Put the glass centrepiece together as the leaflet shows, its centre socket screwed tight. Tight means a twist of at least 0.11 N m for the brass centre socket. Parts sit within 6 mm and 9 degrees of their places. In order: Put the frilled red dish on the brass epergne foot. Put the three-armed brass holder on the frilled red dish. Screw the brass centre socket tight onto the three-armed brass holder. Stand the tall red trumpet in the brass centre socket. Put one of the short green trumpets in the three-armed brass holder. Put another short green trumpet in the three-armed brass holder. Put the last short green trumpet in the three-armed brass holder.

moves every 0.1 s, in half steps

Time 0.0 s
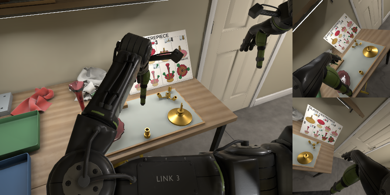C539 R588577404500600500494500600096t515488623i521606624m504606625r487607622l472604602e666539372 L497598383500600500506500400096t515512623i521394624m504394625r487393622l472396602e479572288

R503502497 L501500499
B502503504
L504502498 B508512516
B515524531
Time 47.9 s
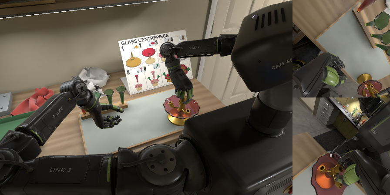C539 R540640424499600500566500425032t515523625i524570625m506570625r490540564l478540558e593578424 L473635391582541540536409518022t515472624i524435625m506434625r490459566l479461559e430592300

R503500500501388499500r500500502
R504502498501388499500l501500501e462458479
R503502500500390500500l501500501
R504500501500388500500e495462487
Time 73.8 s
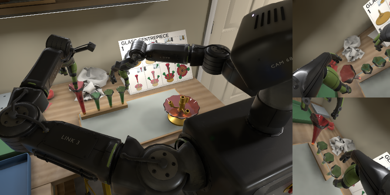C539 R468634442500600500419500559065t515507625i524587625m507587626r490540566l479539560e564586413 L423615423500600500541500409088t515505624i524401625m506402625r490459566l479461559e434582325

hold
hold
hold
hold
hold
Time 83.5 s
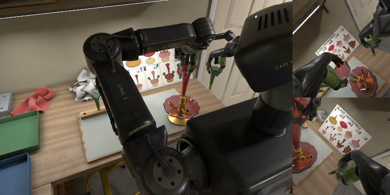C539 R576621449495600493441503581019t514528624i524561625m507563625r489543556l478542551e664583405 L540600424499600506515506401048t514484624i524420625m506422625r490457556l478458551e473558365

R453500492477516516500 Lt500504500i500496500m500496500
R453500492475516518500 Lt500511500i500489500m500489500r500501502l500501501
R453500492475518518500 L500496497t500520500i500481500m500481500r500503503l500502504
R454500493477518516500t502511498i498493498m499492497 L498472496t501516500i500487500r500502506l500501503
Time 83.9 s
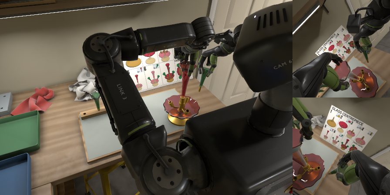C539 R567621447483596478449511586019t514528624i524561624m507563625r489543556l478542551e658582410 L540600424499600506515506401064t514492624i524412626m506414625r490458557l478459552e473558365

R457504493477516516500 L491452495t501503500i500499500m500497500r500501504l501501506
R467514491483512512500 L467462497500498500500t500501500i500501500m500499500
R476522488492506506500 L441490499500496500500t500499500i500499500m500501500r500500505l501501504
R485522486 L418518500499494499500t500501500i500499500m500499500r500500502
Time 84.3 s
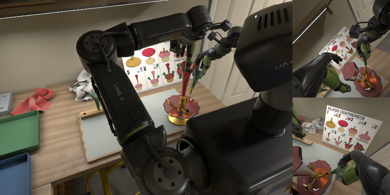C539 R558623445471589466457519588019t515528624i523562625m506563625r489543556l478542551e654583413 L534592424499600506517506402084t515503625i524403626m506404625r490460563l479461559e469556362

R491516489 L405536502499492499500i500499500m500501500r500500503
L403544505499492499500t500495501i500502500m500503500r500500501
L405548505499492501500t500498500i500503500m500502500
L405548505499492501500t500497500i500501500m500502500
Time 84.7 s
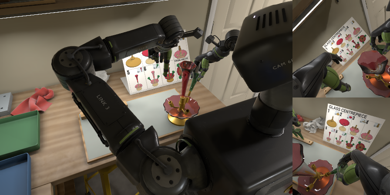C539 R557625444471589466457519588019t515528624i523562625m506563625r489543556l478542551e654584413 L513601425499600504523504403079t515500625i524405626m506406625r490460566l479461560e456564355

R501500496 L404546503499494499500i500503499
L404544503499494499500t500498500i500501500m500503500
L405544505499492501500i500503500m500502500
L407546506499492501500t500497500m500503500e466526463
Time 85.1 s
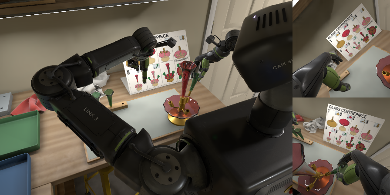C539 R557625444471589466457519588019t515528624i523562625m506563625r489543556l478542551e654584413 L492611426499600503527503404075t515498625i524407626m506408625r490460566l479461560e445572346

L404546506499492499500t500499500i500503500m500501500e469528463
L403548505499492499500t500497500m500503500e470530461
L401548503500492500500t500499500i500502500m500501500
L402544502500492500500t500497500m500503500
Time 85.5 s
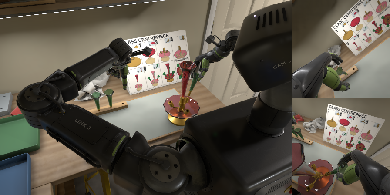C539 R557625444471589466457519588019t515528624i523562625m506563625r489543556l478542551e654584413 L471621428500600502533502406070t515496625i524410626m506411625r490460566l479461560e439578337

L405542502500494500500t500499500i500502500m500501500
L404542506499494501500t500497500m500503500
L405542507497492500500t500499500i500502500m500501500
L415540506499492499500t500497500i500502500m500503500
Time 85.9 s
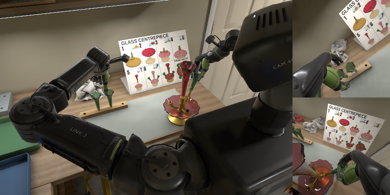C539 R557625444471590466457519588019t515528624i523562625m506563625r489543556l478542551e654584413 L450630429500600500538500407066t515493625i524412625m506413625r490460566l479461560e436584332

Rt500512497 L427534503500494500500t500502500i500499500m500499500
L456522500t500501500i500501500
Li500501500
R501502499 Li500501500
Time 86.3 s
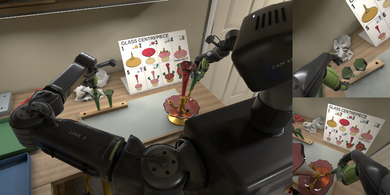C539 R556625444471590466457519588019t514528624i523562625m506563625r489543556l478542551e654584413 L439635430500600500540500408066t515494625i524413625m506413625r490460566l479461560e435586331

R501502499
hold
L500500497
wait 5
L503500500
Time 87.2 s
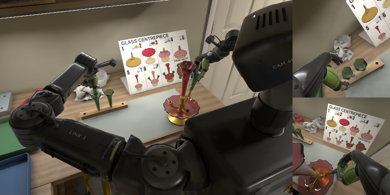C539 R557625444471589466457519588019t514528624i523562625m506563625r489543556l478542551e654584413 L440634430500600500540500408066t515494625i524413625m506412625r490460566l479461560e435586331

R503502497
L503500500
hold
R501500499
L501504496
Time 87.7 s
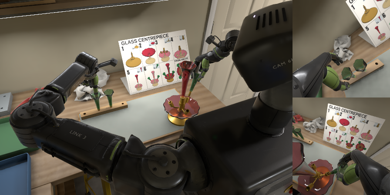C539 R557625444471589466457519588019t514528624i523562625m506563625r489543556l478542551e654584413 L440634430500600500540500408066t515494625i524413625m506412625r490460566l479461560e435586332

R499506499 L503518497
R496510496501500499500 L501534499
R494512495 L501544499
R497510494 L501546499t500496500i500506500m500506500
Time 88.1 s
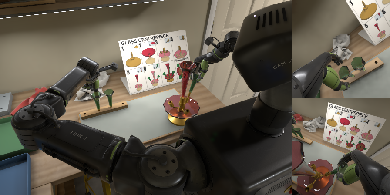C539 R556627444471590467457519588019t514528624i523562625m506563625r489543556l478542551e654584413 L440640430500600500540500408066t515494625i524413625m506412625r490460566l479461560e435589332

R498510493 L501540499t500490500i500512500m500512500
R497510492 L501528499i500512500m500512500
R495514490 L500514497t500490500i500512500m500512500
R494520489 Lt500490500i500513500m500512500
